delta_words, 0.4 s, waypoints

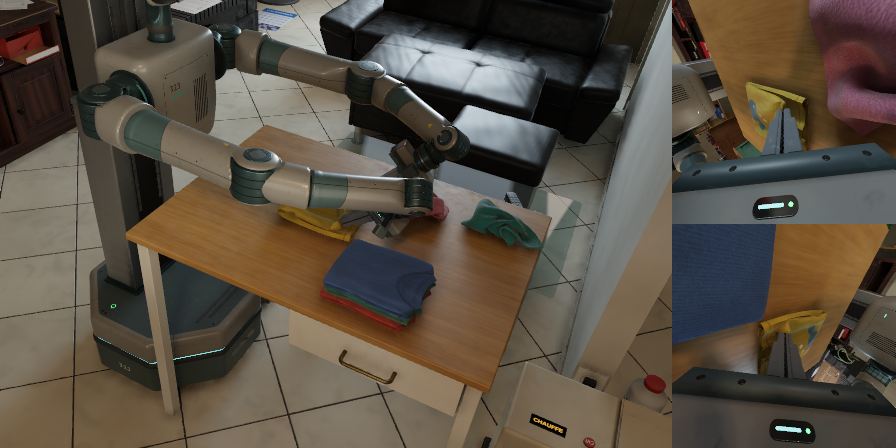R 94 912 1174, -50 69 52, -66 -70 28, 2. L 151 913 1299, -72 69 9, 65 71 -26, 2. Base. Camera 1728, 5 62 78, 100 -7 0

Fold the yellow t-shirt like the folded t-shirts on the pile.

R right 1 down 5 near 1 tipaway 0 open 15 L right 1 down 6 near 1 tipaway 0 open 15 B500500500
